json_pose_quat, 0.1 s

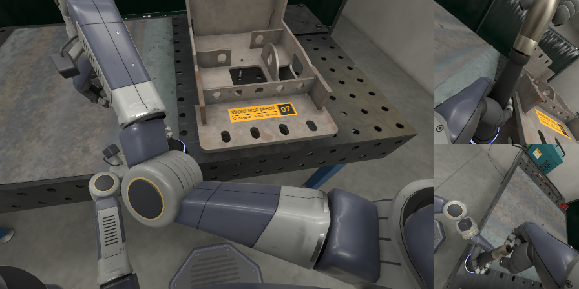R 477 171 305, 6 -31 -95, 19 94 -29, 11, tips 16 28 123, 16 66 124, 6 43 72, -10 40 64, -21 39 58. L 499 84 142, 33 -92 -22, -94 -34 1, 0, tips 16 -40 121, 21 -54 123, 5 -55 119, -12 -70 120, -27 -87 110. Head -9 56. Camera 102 -10 641, 55 -9 -83, -15 -99 0
{"right": {"position": [0.477, 0.171, 0.305], "rotation": [0.046, 0.089, 0.983, -0.152], "gripper": 0.011, "thumb": [0.016, 0.028, 0.123], "index": [0.016, 0.066, 0.124], "middle": [0.006, 0.043, 0.072], "ring": [-0.010, 0.040, 0.064], "little": [-0.021, 0.039, 0.058]}, "left": {"position": [0.499, 0.084, 0.142], "rotation": [0.361, 0.640, -0.448, 0.510], "gripper": 0.000, "thumb": [0.016, -0.040, 0.121], "index": [0.021, -0.054, 0.123], "middle": [0.005, -0.055, 0.119], "ring": [-0.012, -0.070, 0.120], "little": [-0.027, -0.087, 0.110]}, "head": [-0.154, 0.982]}

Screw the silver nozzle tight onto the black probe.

{"right": {"position": [0.477, 0.171, 0.303], "rotation": [0.045, 0.089, 0.983, -0.153], "gripper": 0.021, "thumb": [0.015, 0.021, 0.124], "index": [0.015, 0.072, 0.125], "middle": [0.006, 0.043, 0.075], "ring": [-0.010, 0.040, 0.066], "little": [-0.021, 0.039, 0.060]}, "left": {"position": [0.500, 0.085, 0.140], "rotation": [0.359, 0.641, -0.449, 0.509], "thumb": [0.016, -0.063, 0.111], "index": [0.021, -0.046, 0.120], "middle": [0.005, -0.049, 0.116], "ring": [-0.012, -0.063, 0.118], "little": [-0.027, -0.088, 0.110]}}
